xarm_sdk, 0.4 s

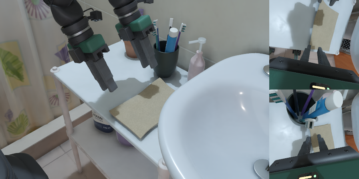R 639 -114 746, 15 -39 -91, -1 -92 40, 26. L 477 -111 745, 17 -39 -90, -1 -92 40, 26. Camera 155 -534 1158, 55 55 -63, 71 -71 0
right.set_servo_cartesian([638.6, -114.5, 745.7, 156.4, -8.2, 2.9])
right.set_gripper_position(198)
left.set_servo_cartesian([476.6, -111.1, 744.7, 156.4, -9.2, 3.2])
left.set_gripper_position(198)

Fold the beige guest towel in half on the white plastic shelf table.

right.set_servo_cartesian([619.8, -108.6, 804.9, 168.1, -8.7, 0.8])
left.set_servo_cartesian([456.8, -105.7, 804.8, 168.3, -9.3, 1.3])
